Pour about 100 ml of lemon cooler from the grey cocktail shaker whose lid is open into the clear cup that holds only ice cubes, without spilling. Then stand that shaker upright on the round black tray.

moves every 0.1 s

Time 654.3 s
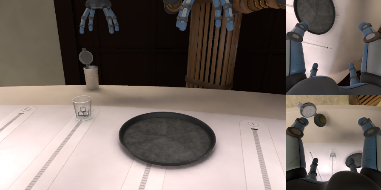C521 R442521564500600501565500424196t500390679i609500679m500609679r391500679e542478580 L555510463500600500435500576196t500610679i610500679m500390679r390500679e646483488

R500499502 L500499502t500499500i499500500m500501500r501500500
R499500505 L497500505t500494500i494500500m500506500r506500500e497496500
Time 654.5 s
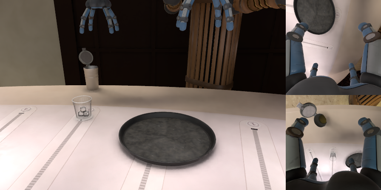C521 R442521564500600501565500424196t500390679i609500679m500609679r391500679e541478580 L555510463500600500435500576196t500609679i610500679m500391679r390500679e646483488

R496500510e496495501 L491502509500499500500t500488500i488500500m500512500r512500500e497488501
R493500517e495485502 L486503514500498500500t500489500i488500500m500511500r512500500e494484501
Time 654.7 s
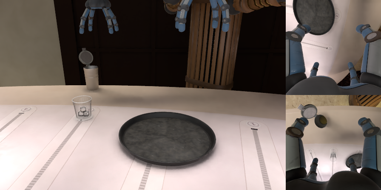C521 R441521566500600501565500424196t500390679i609500679m500609679r391500679e541477580 L553511464500600500435500576186t500603679i603500679m500397679r397500679e646481488

R489500524e494476504 L482503518500498500500t500492500i489500500m500511500r511500500e492483501
R485502532e489481504 L476505523501498501500t500495500i489500500m500511500r511500500e488477502
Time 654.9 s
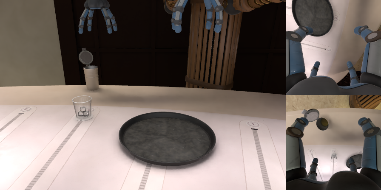C521 R439522570501600500565500424196t500390679i609500679m500609679r391500679e541472581 L549512467500600500434500575172t500596679i595500679m500404679r405500679e645476488

R480502539 L469507528501497501500t500495500i489500500m500511500r511500500e484469503
R477502545 L464509532501496501500t500494500i489500500m500511500r511500500e477475503
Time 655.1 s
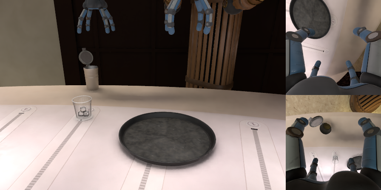C521 R435522579500600500565500424196t500390679i609500679m500609679r391500679e537469582 L542514473500600501432499573161t500593679i588500679m500412679r412500679e642469489

R476503547 L462509534501495501500t500493500i489500500m500511500r511500500
R477503546 L462509534501495501500t500492500i489500500m500511500r511500500e466503499
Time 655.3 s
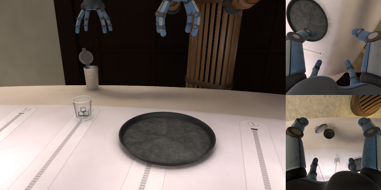C521 R428523591500600500565500424196t500390679i609500679m500609679r391500679e532469583 L532517482500600502428499570147t500587679i579500679m500420679r421500679e635466489

R478502545 L462509534502496502500t500491500i489500500m500511500r511500500
R478503545 L462509535502496501500t500491500i495500500m500505500r505500500e463506502
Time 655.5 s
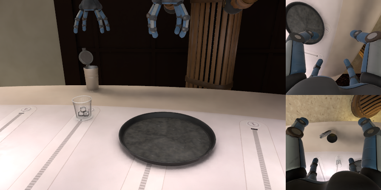C521 R424524598501600500565500424196t500390679i609500679m500609679r391500679e526469585 L525519488499600503427497568138t500583679i574500679m500425679r426500679e628467489

R478503546 L463509535501496501500t500491500i495500500m500505500r505500500
R477502547 L462508535501496501500t500491500
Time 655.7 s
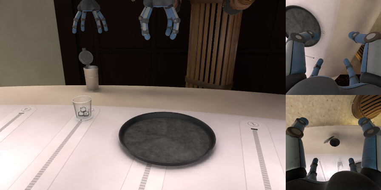C521 R418525611501600500565500424196t500390679i609500679m500609679r391500679e520469587 L514522497499600504424497565127t500575679i571500679m500428679r429500679e620468490

R477502547 L461508535501496501500t500500499i494500500m500506500r506500500e459504506
R476504547 L460508535501496501500t500489499i479500497m500521497r521500497
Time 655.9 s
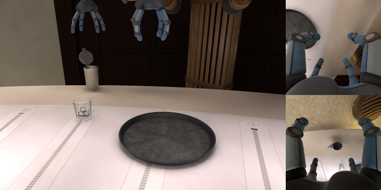C521 R414525618501600500565500424196t500390679i609500679m500609679r391500679e513468590 L508523503499600505422496563123t500573679i569500679m500430679r431500679e611468491

R476504546 L460508534501496501500t500497500i501500500m500500499r499500500
R477504546 L461509533501496501500m500494500e458506512
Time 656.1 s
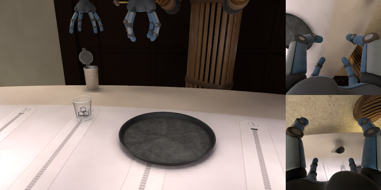C521 R407526631501600500565500424196t500390679i609500679m500609679r391500679e506468593 L496526512498600506420495560111t500568679i563500679m500438678r437500679e602470494

R478503546 L462509533501496501500
R478503545 L463509534501496501500i504500500r496500500
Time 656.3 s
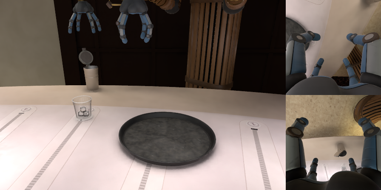C521 R402527641501600500565500424196t500390679i609500679m500609679r391500679e498468597 L488528519498600506418495557119t500570679i569500679m500431678r431500679e593470497

R479502544 L463510534501496502500e460507517
R482501540 L463509534501496502500
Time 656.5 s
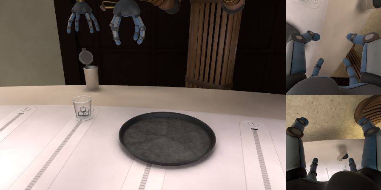C521 R397528651501600500565500424196t500390679i609500679m500609679r391500679e491468602 L479530527497600507416494554120t500570679i570500679m500431678r430500679e585471500

R486501532 L463507533501496501500
R490501523 L463508533501496501500e459506525
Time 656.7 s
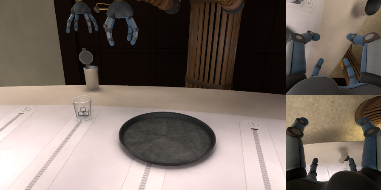C521 R394528657501600500565500424196t500390679i609500679m500609679r391500679e486468606 L470532534497600508414493551120t500570679i570500679m500431678r430500679e576473505

R494500516 L463509533501496502500
R498499509 L464509532501495502500
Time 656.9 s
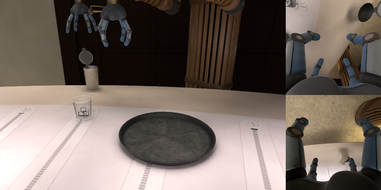C521 R392529660501600500565500424196t500390679i609500679m500609679r391500679e484468609 L461535542496600509413492548120t500570679i570500679m500431678r430500679e568474511

L464510532501495501500e462507531
R502499500 L466510531501495501500e465490534
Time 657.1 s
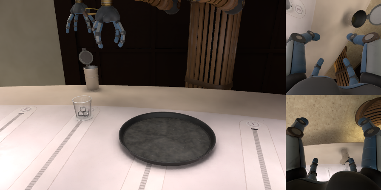C521 R392529661500600500565500424196t500390679i609500679m500609679r391500679e483468609 L455537547496599510411492545120t500570679i570500679m500431678r430500679e560475518

L469509529501495502500e470475535
L470508527501495502500e472476537
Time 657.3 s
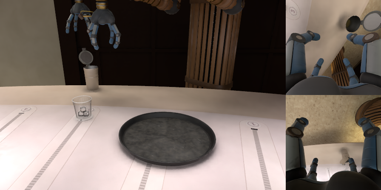C521 R392529661500600501565500424196t500390679i609500679m500609679r391500679e483468609 L446540556496599511409492541120t500570679i570500679m500431678r430500679e553469525

L468509528501494502500e469485542
L466513529501493502500e467495547
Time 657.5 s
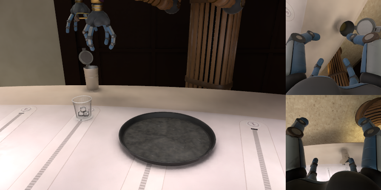C521 R392529661500600501565500424196t500390679i609500679m500609679r391500679e483468609 L438542563495599511407491536120t500570679i570500679m500431678r430500679e547465534

L466517529501493502500e468503550
L469517527502492502500e471507549
